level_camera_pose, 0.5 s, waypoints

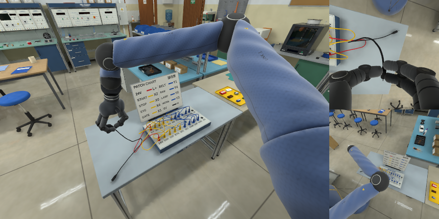R -258 492 470, -19 98 -4, -74 -17 -65, 2, tips 0 -15 160, 15 7 160, -15 12 161. Base. Head -13 38. Camera 750, 0 62 78, 100 0 0
R435623368481598496426483435002t500500500i500500500m500500500 B500500500 E500500

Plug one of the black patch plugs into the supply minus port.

R437604370486598488402485488000t500516490i500490493m500485491
